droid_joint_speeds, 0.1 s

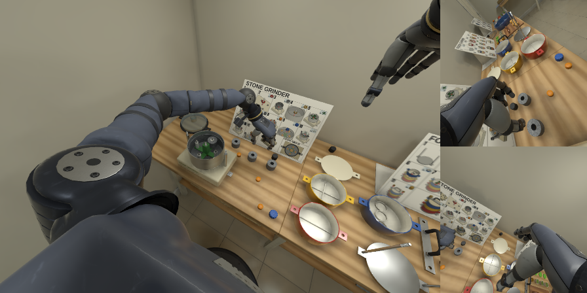R joints 105 15 -72 91 -111 102 -110, 550 2 517, 0 0 -100, 100 0 0, 96, tips 15 -12 123, 21 106 124, 4 106 125, -13 107 122, -28 104 102. L joints 63 47 -75 80 103 -57 -57, 566 199 154, 1 0 -100, -21 98 0, 33, tips 15 -14 124, 15 -80 125, 6 -43 74, -10 -40 66, -21 -40 59. Torso joints 804. Base. Head 40 52. Camera 108 49 708, 48 40 -78, 64 -77 0

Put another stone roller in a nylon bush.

[0.00, 0.00, 0.00, -0.01, 0.00, 0.00, 0.00, 0.00, 0.000, 0.000, 0.000, 0.000, 0.000, 0.000, 0.000, 0.000, 0.000, 0.000, 0.000, 0.000, 0.000, 0.000, 0.000, -0.06, -0.39, -0.05, -0.32, -0.15, 0.15, 0.11, 0.65, 0.000, 0.000, 0.000, 0.000, 0.000, 0.000, 0.000, 0.000, 0.000, 0.000, 0.000, 0.000, 0.000, 0.000, 0.000, -0.001, 0.000, 0.000, 0.00, 0.00, 0.00]
